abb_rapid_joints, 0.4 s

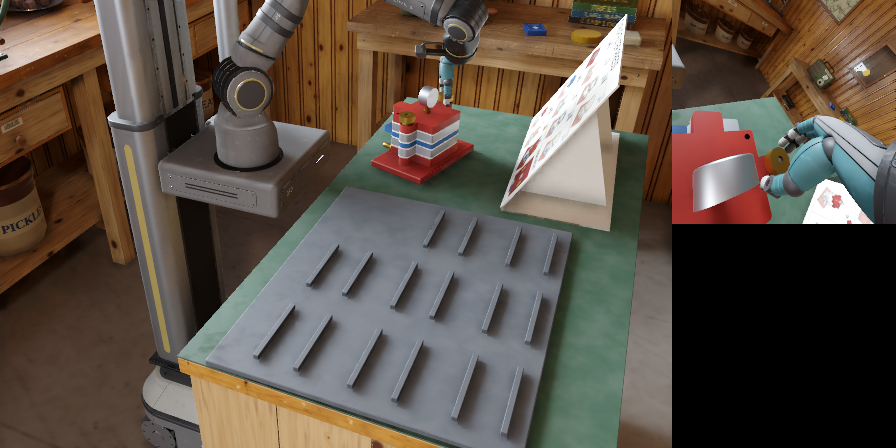R joints -47 29 -49 88 56 90 -118, 439 175 122, 0 0 -100, -31 95 0, 44, tips 12 11 104, 18 68 105, 3 68 105. Torso joints 489. Base. Camera 728 -1112 657, -32 77 -55, 92 38 -1
MoveAbsJ [-47.1,28.7,-48.6,88.0,55.9,89.6,-117.8], vmax, fine, tool0;
g_MoveTo 44.5;
Set_thumb [12.4,10.9,104.2];
Set_index [17.6,67.9,105.0];
Set_middle [3.3,68.0,104.8];
Set_torso [489.2];
Set_base [0.0,0.0,0.0];

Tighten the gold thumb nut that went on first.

g_MoveTo 20.8;
Set_thumb [12.4,23.6,104.2];
Set_index [17.6,55.0,105.0];
Set_middle [3.3,55.3,104.9];
